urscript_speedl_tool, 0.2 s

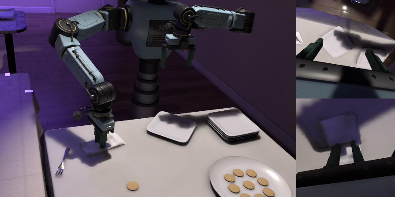R -100 723 914, 0 100 1, -58 -1 81, 28. L 170 492 1177, 0 100 0, 93 0 36, 110. Camera 737, 5 49 87, 99 -11 0

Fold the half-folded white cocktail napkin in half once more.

speedl(in_tool([-0.001, 0.026, -0.002, 0.00, 0.00, 0.00]), a=5) # right
rq_move(177) # right
speedl(in_tool([0.000, 0.000, 0.000, 0.00, 0.00, 0.00]), a=5) # left
rq_move(0) # left
